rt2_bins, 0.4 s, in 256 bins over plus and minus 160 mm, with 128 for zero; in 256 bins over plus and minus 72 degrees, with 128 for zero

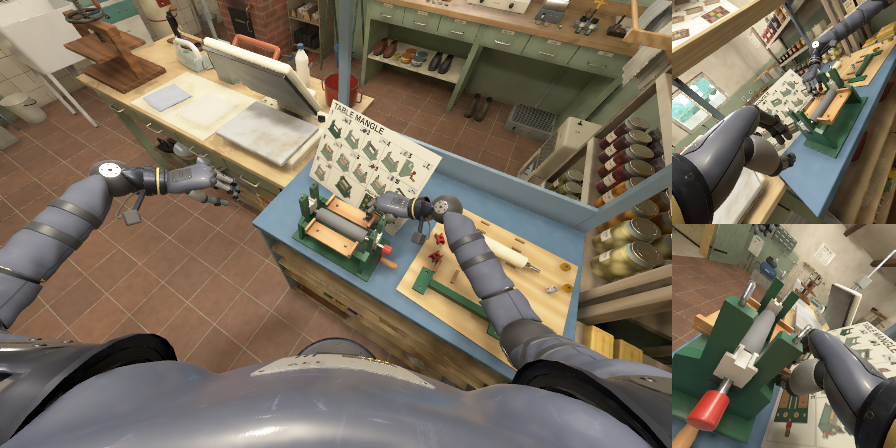R 526 -90 117, 12 31 -94, 46 83 33, 9, tips 15 35 125, 24 59 126, 7 59 126, -10 43 56, -22 41 51. L 481 301 251, 18 -40 -90, -37 82 -43, 20, tips 15 -30 125, 24 -64 126, 7 -64 126, -10 -40 66, -22 -39 59. Base. Camera 118 4 746, 52 3 -85, 6 -100 0

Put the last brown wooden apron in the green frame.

0 128 128 128 128 128 128 201 128 123 128 127 131 128 128 132 128 128 126 134 128 127 132 128 128 128 128 128 128 202 128 128 128 128 128 128 128 128 128 128 128 128 128 128 128 128 128 128
